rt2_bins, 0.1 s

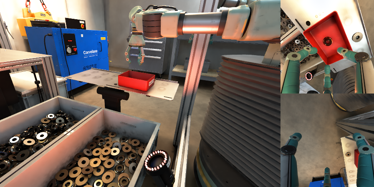R 545 -29 751, 0 0 -100, 0 100 0, 142, tips 0 -82 147, 71 41 147, -71 41 147. L 587 425 629, 0 0 -100, 68 -73 0, 62, tips 0 39 147, 34 -19 146, -34 -19 147. Camera -166 730 784, 83 -38 -41, -39 -92 5

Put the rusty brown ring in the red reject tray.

1 128 128 128 128 128 128 0 128 128 128 128 128 128 128 128 128 128 128 128 128 128 128 144 128 128 128 128 128 128 128 128 128
